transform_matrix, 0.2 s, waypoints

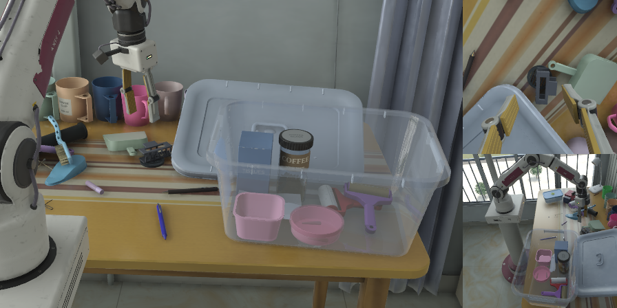R 638 -142 149, 6 -10 -99, 63 78 -4, 67. Camera -799 -334 779, 89 -2 -46, 0 -100 4
matrix: -0.775 0.628 0.064 0.638 0.621 0.777 -0.098 -0.142 -0.112 -0.036 -0.993 0.149; gripper: 0.067

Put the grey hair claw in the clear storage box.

matrix: -0.649 0.755 0.094 0.667 0.744 0.656 -0.129 -0.156 -0.159 -0.014 -0.987 0.087
